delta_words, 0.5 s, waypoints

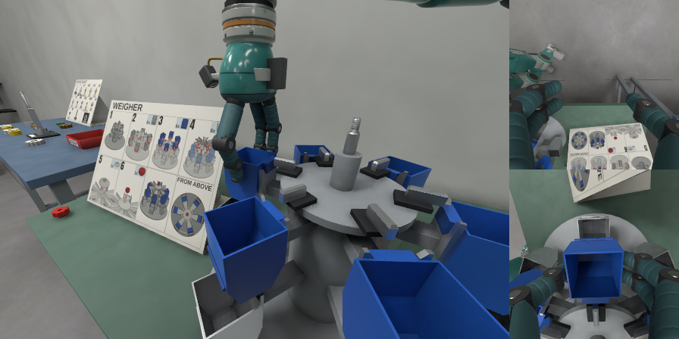R -6 110 249, 0 100 -1, 52 1 85, 50, tips 0 -34 145, 12 34 146, -12 34 146. L -455 -74 -30, 0 100 0, -82 0 58, 75, tips 0 47 145, 12 -45 147, -12 -45 147. Base. Head -18 26. Camera 314, 0 44 90, 100 0 0

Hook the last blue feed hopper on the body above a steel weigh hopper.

R down 13 close 14t500505500i500496500m500496500 L open 1t500500500i500500500m500500500 B500500500
